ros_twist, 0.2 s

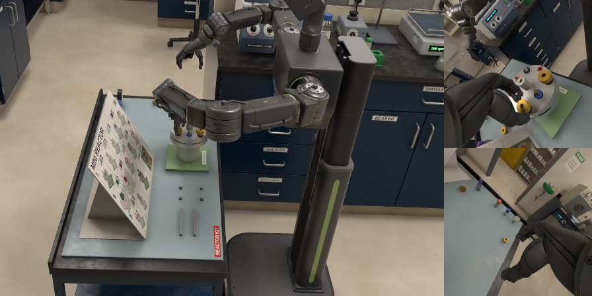R 413 -362 205, 0 -1 -100, 100 0 0, 67, tips 12 0 104, 20 78 105, 6 82 105, -9 34 56, -18 33 51. L 449 39 177, 0 0 -100, 30 96 0, 33, tips 12 -17 104, 20 -62 106, 5 -62 105, -8 -34 55, -18 -33 50. Base. Camera 452 1534 1146, -8 -82 -57, -100 4 8

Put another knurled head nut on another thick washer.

right_twist: {linear: {x: 0.108, y: 0.157, z: -0.064}, angular: {x: 0.00, y: 0.00, z: 0.00}}
right_gripper: {position: 0.045}
right_thumb: {thumb_x: 0.000, thumb_y: 0.030, thumb_z: 0.000}
right_index: {index_x: 0.000, index_y: -0.043, index_z: -0.002}
right_middle: {middle_x: 0.000, middle_y: -0.038, middle_z: 0.000}
right_ring: {ring_x: 0.000, ring_y: 0.000, ring_z: 0.000}
right_little: {little_x: 0.000, little_y: 0.000, little_z: 0.000}
left_twist: {linear: {x: -0.013, y: 0.109, z: 0.049}, angular: {x: 0.00, y: 0.00, z: 0.66}}
left_gripper: {position: 0.032}
left_thumb: {thumb_x: 0.000, thumb_y: 0.000, thumb_z: 0.000}
left_index: {index_x: 0.000, index_y: 0.000, index_z: 0.000}
left_middle: {middle_x: 0.000, middle_y: 0.000, middle_z: 0.000}
left_ring: {ring_x: 0.000, ring_y: 0.000, ring_z: 0.000}
left_little: {little_x: 0.000, little_y: 0.000, little_z: 0.000}
cmd_vel: {linear: {x: 0.000, y: 0.000}, angular: {z: 0.00}}
